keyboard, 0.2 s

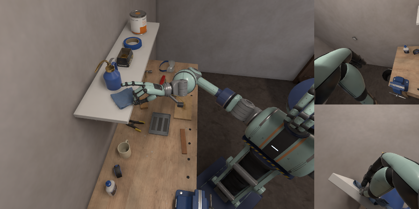R -97 574 501, -81 55 -19, -54 -83 -13, 0, tips 16 33 125, 21 47 120, 5 40 109, -16 134 108. L 378 355 280, 0 100 0, 81 0 59, 96, tips 15 12 123, 21 -106 124, 4 -106 125, -13 -107 122. Camera 1144, 0 76 64, 100 0 0

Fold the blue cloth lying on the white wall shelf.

R> a2 r6 w2
